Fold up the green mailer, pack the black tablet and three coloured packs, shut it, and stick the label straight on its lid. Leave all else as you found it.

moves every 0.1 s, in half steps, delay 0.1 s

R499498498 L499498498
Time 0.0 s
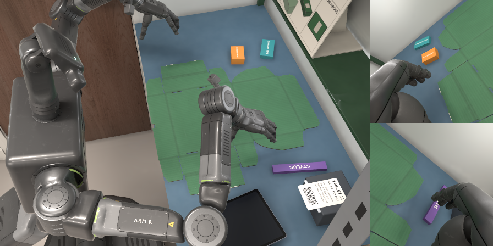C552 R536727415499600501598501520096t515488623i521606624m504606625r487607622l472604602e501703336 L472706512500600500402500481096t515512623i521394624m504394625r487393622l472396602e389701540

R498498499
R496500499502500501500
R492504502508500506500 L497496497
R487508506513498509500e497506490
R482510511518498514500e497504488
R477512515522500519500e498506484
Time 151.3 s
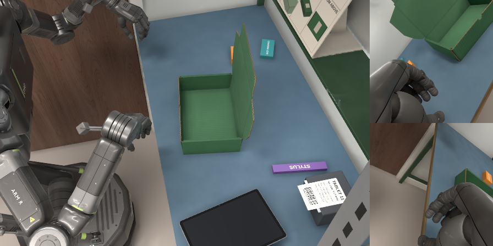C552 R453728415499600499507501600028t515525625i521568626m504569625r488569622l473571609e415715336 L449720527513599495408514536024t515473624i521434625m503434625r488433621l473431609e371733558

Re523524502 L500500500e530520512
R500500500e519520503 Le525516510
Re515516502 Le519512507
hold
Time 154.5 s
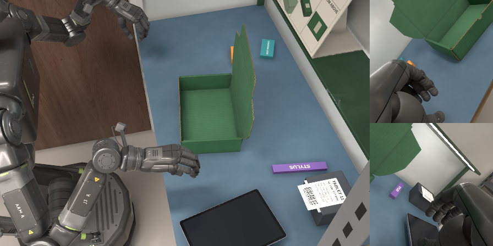C552 R492724387555583497583445508033t515523625i521571626m504571625r488572622l473573609e400744345 L449720527513599495408514536024t515473624i521434625m503434625r488433621l473431609e379738561

R533506476510538485500
R531512477510536485500
R527520478511536487500
R524528481509536487500
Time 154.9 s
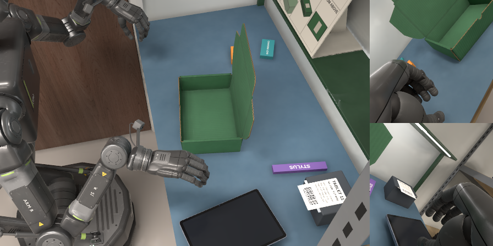C552 R499725382562578488576437483033t515523625i521571626m504571625r488572622l473573609e402752356 L449721527513599495408514536024t515473624i521434625m503434625r488433621l473431609e379738561

R520536482508538485500
R517540485508538485500
R515540488510536485500
R514540490511536487500
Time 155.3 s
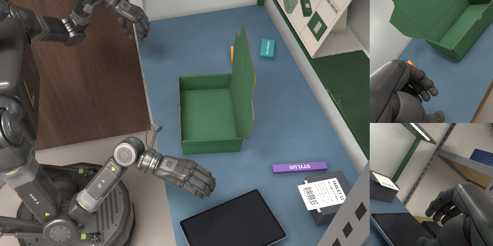C552 R504732379564573477562433460033t515523625i521571626m504571625r488572622l473573609e400758370 L449721527513599495408514536024t515473624i521434625m503434625r488433621l473431609e379738561

R514540490509536487500e504510553
R514540490509538487500e514500529
R513538488508538485500e521494517
R511538489509534487500e527492509
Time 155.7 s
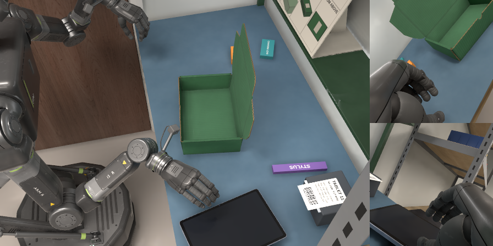C552 R507740376564569466544431442033t515523625i521571626m504571625r488572622l473573609e401761381 L449721527513599495408514536024t515473624i521434625m503434625r488433621l473431609e379738561

R506524492506522492500e519494501
hold
hold
hold
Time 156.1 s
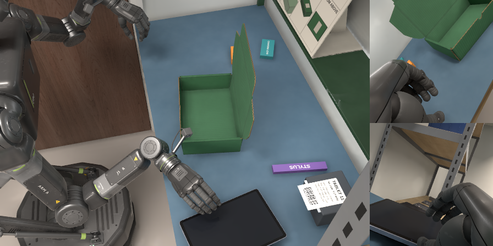C552 R509745375562567458529432433033t515523625i521571626m504571625r488572622l473573609e404759382 L449721527513599495408513536024t515473624i521434625m503434625r488433621l473431609e379738561

hold
hold
R499500496
hold
R499500496
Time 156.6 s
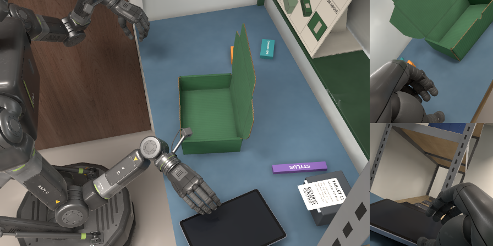C552 R509745375562567459529432433033t515523625i521571626m504571625r488572622l473573609e404759382 L449721527513599495408514536024t515473624i521434625m503434625r488433621l473431609e379738561

hold
R499498498
hold
R499502498
R503518497
R509536495502500499500
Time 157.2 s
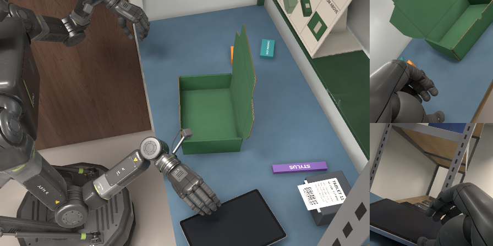C552 R509745374562567459529432433033t515523625i521571626m504571625r488572622l473573609e404759381 L449721527513599495408514536024t515473624i521434625m503434625r488433621l473431609e379738561

R511540495
R511532495
R512520492
R515512488
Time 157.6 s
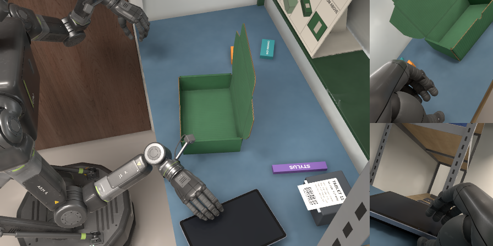C552 R511753373562567459529432432033t515523625i521571626m504571625r488572622l473573609e403760382 L449721527513599495408514536024t515473624i521434625m503434625r488433621l473431609e379738561

R516504483
R514502484
R509500489
hold
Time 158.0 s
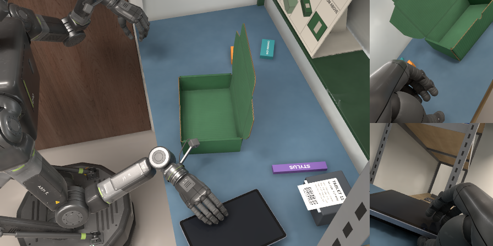C552 R514754371562567459529432432032t515524624i521571626m504571625r488572622l473573609e405759381 L449721527513599495408514536024t515473624i521434625m503434625r488433621l473431609e379738561

hold
Rt500499500i500497500m500497500r500497500l500497500
Ri500494500m500495500r500495500l500495500
R499500498r500499500l500495500
Ri500494500m499500500l500495500
Ri500494500m500501500l500495500
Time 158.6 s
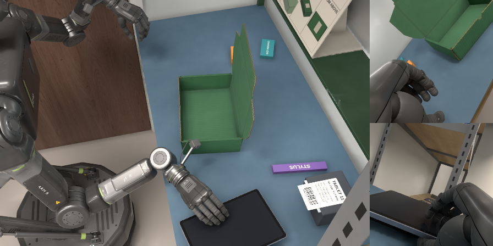C552 R514754370562567459529432433029t515523624i521566626m504568625r488570622l473569609e406759381 L449721527513599495408514536024t515473624i521434625m503434625r488433621l473431609e379738561

R499494502i500494500l500495500
R498484507500500500500i500494500l500495500
R501466504501502502500i500494500l500496500
R503450495500506506500i500494500l500495500
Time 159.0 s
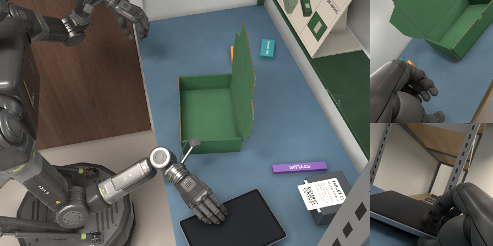C552 R514753371562567459529432433026t515522624i521559626m504569625r488571622l472562609e406759381 L449721527513599495408513536024t515473624i521434625m503434625r488433621l473431609e379738561

R506442486499512513500i500493500l500495500
R509444481498514515500t501510498i500496498m500498499r500498499l500499500e553476510
R514448475497518519500t502525494i499490495m500494498r500497499e561470510
R515450473496520522500t504536487i499486492m500490497r500495499
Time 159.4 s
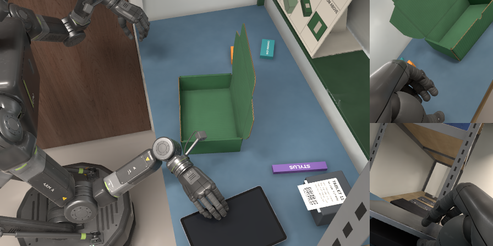C552 R515743369554571455529434431022t515523624i521551625m504568625r488570622l472557609e413756384 L449721527513599495408514536024t515473624i521434625m503434625r488433621l473431609e379738561

R516452469501520527500t504532486i499486492m500492497
R518454468504518528500t503528488i498480490m500492498r500497499l500498500
R517458464507516527500i496478489r500497500l500496500
R518462460508512523500i497476489m500496500l500496500
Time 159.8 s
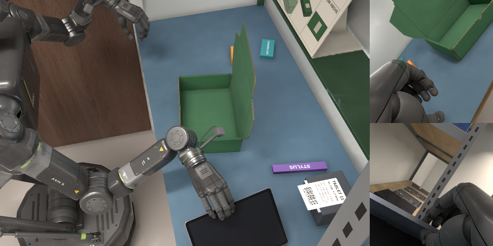C552 R518734363534579448531439427004t516535622i521552625m504558622r488565621l472558609e427748387 L449721527513599495408514536024t515473624i521434625m503434625r488433621l473431609e379738561

R518468453506508515500t504528488i498474488m500497500r500498500l500496500
R518470453502502506500t504529487m500497500r500497500l500496500
R510454468t504530486i497473486m500497499
R503430487t504530486i497472485m500496498r500498500l501498499
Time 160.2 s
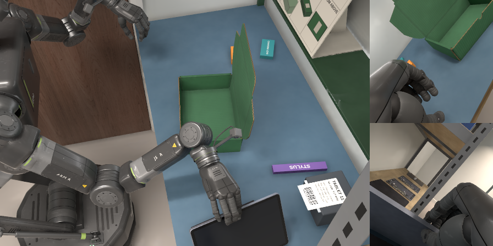C552 R521727355522584450532445423002t515536623i521552626m504554622r488562621l472553609e436739386 L449721527513599495408514536024t515473624i521434625m503434625r488433621l473431609e379738561

R490414517499494498500r500497499l502497499
R477414546499488498500
R469426560498482499500e507492511
R470434558498480499500
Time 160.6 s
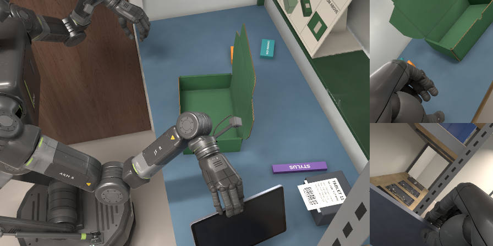C552 R520714357524584451536445424001t516536623i521551626m504553622r488559620l472552609e440735387 L449721527513599495408513536024t515473624i521434625m503434625r488433621l473431609e379738561

R481460536i496471484m501496498r500499500l500499500
hold
hold
hold
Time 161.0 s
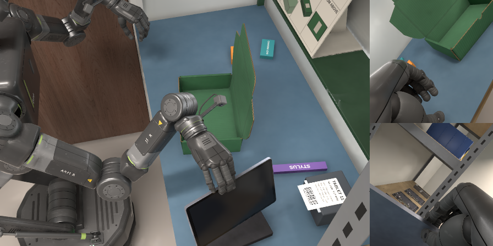C552 R517705365528583453542445428002t515536623i522551626m504554623r488558620l473552609e441734388 L449721527513599495408513536024t515473624i521434625m503434625r488433621l473431609e379738561

hold
hold
R496494501
R496492501
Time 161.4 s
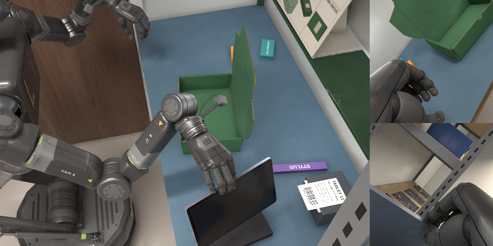C552 R517706365528583453542445428002t515536623i522551626m505554623r488557620l473552610e441734388 L449721527513599495408513536024t515473624i521434625m503434625r488433621l473431609e379738561

hold
R496494501
hold
hold
hold
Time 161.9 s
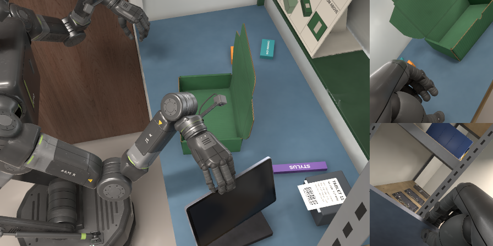C552 R517705365528583452542445428002t515536623i522551626m505554623r488557620l473552610e441734389 L449721527513599495408513536024t515473624i521434625m503434625r488433621l473431609e379738561

R485478535
R472464570499496498500i496470484r500499500l499498499
R465462591499484498500
R469474590500470500500
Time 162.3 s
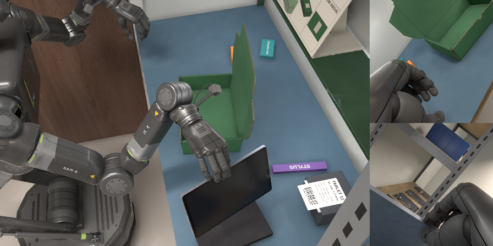C552 R513701374530583453543444429002t515535623i521550626m505553622r488557620l472551609e442733392 L449721527513599495408513536024t515473624i521434625m503434625r488433621l473431609e379738561

R476484587500462500500
R482490586500460500500e487514522
R486492585500460500500t506532485i497473484r500499500e489512522
R487494587500460500500e488512524
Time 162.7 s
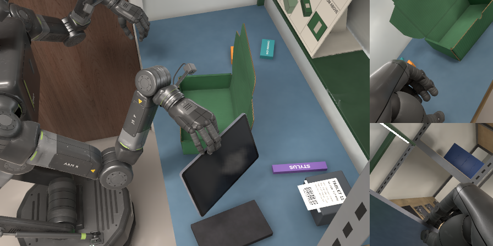C552 R510699392541583462560444443002t515534623i521549625m505553622r488556620l472551609e440736399 L449721527513599495408513536024t515473624i521434625m503434625r488433621l473431609e379738561

R487494589500460500500e488512526
R487492587499460498500
R485492587499460498500
R484494585500460500500t505531486i497471484r500499500l500499500
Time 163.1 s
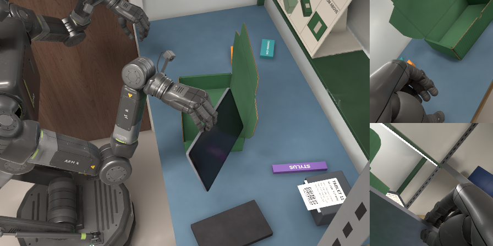C552 R508698411550583475574444462002t515535623i521550626m505553622r488556620l472551609e437738404 L449721527513599495408513536024t515473624i521434625m503434625r488433621l473431609e379738561

R487494587502460499500
R488494586502460499500e499500504
R488494586501460498500e513490473
R489492580499460498500e527482453
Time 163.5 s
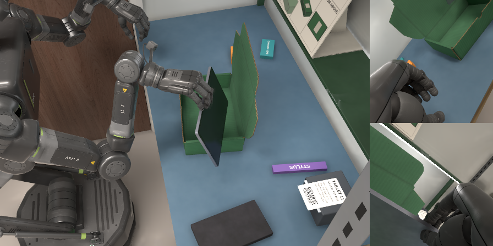C552 R505698430555583490582444484002t515534623i521550625m505553622r488555620l472552609e435739408 L449721527513599495408514536024t515473624i521434625m503434625r488433621l473431609e379738561

R487494582500460500500e529476455
R488494584500460500500e528472465
R488494591502468499500e530464473
R495498586502478499500e533458478
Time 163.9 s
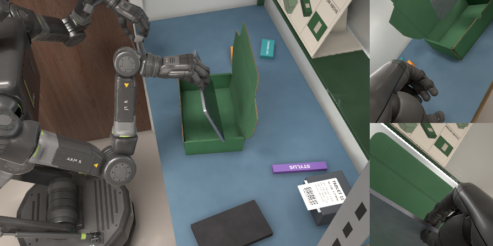C552 R503698448556583504583444507002t515534623i521550625m505553622r488555620l472552610e441734400 L449721527513599495408514536024t515473624i521434625m503434625r488433621l473431609e379738561

R522510571502488499500e531456477
R546522545e525464477
R540518518e514478482
R517504502e506492490
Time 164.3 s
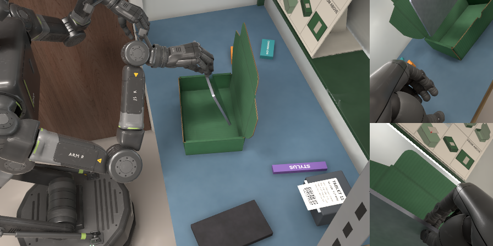C552 R508702462555583509582445514002t515534623i521550625m505553622r488555620l472552610e447726396 L449721527513599495408514536024t515473624i521434625m503434625r488433621l473431609e379738561

R501494496
hold
hold
Rt506532486i497471483m500497499r500499500l501498499
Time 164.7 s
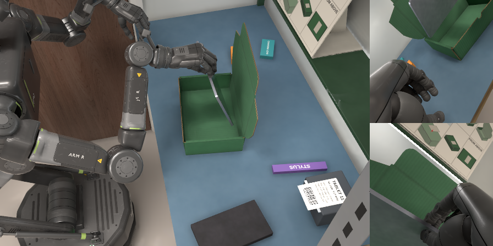C552 R509702462555583509582444513002t515534623i521550625m505553622r488555620l472552610e447725395 L449721527513599495408514536024t515473624i521434625m503434625r488433621l473431609e379738561

hold
R501496496
hold
hold
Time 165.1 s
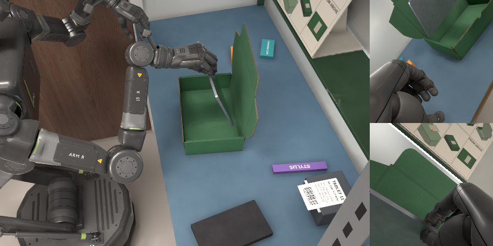C552 R510702461555583509582444513002t515534624i521549625m505553622r488554620l472551609e447725395 L449721527513599495408513536024t515473624i521434625m503434625r488433621l473431609e379738561

R497494497
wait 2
R498494499502512499500e507486504
R496496499502522499500e513474511
R496496501499528498500
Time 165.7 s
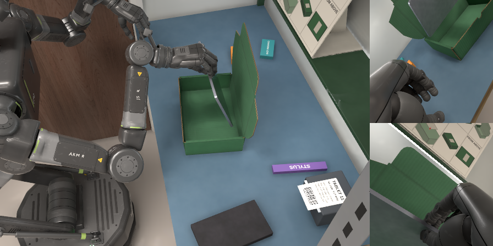C552 R510702461555583508583445511002t515534624i521549625m505553622r488554620l472551609e448724395 L449721527513599495408513536024t515473624i521434625m503434625r488433621l473431609e379738561

R498500499499528498500
R506522490500518500500
R514548482500508500500
R520560476e485528469
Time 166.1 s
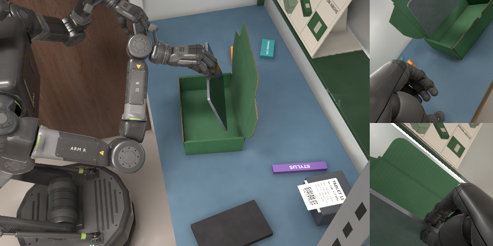C552 R511705461555583498583444496002t515534624i521549625m505553622r488554620l472551609e449722400 L449721527513599495408514536024t515473624i521434625m503434625r488433621l473431609e379738561

R519552480t506532485i497470482r500499500l501500500e488524470
R513538486e490518478
R506532492e490516486
R498526494m500497498r501497499l500499500
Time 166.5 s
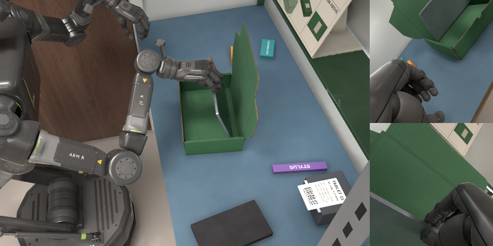C552 R515716457555583498583444496002t515534624i521549625m505553623r487555621l473551609e446727394 L449721527513599495408513536024t515473624i521434625m503434625r488433621l473431609e379738561

R496526493t505524491i497477488m500498498r500498499
R495516495t502509498i499492497m500499500r500499500
R497504497t500499500i500501500m500501500r500501500l500501500
Rm500501500r500502500l500503500
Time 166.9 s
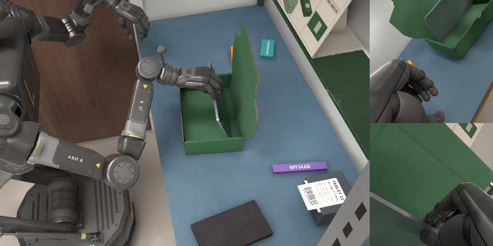C552 R515721457556583498583444496004t515532624i521550625m504553623r487555621l473550609e444730392 L449721527513599495408513536024t515473624i521434625m503434625r488433621l473431609e379738561

Rt500500499i500504501m500502500r500502500l500503500
Rt500501499i500505501m500503500r500503500l500504500
Rt501500499i500509502l500503500
Ri500510501m500501500
